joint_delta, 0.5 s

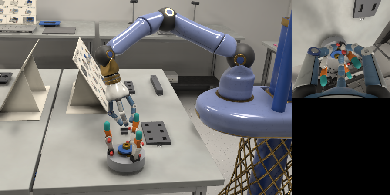R joints 24 65 60 78 -33 73 -114, 538 153 948, -29 27 -92, -78 49 39, 27, tips 0 -21 146, 18 11 146, -19 11 146. Torso joints 591. Base. Camera 648 1281 1526, -15 -91 -39, -99 14 4

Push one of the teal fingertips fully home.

R476333514606454469619506t500497500i503501500m498501500 B500500500
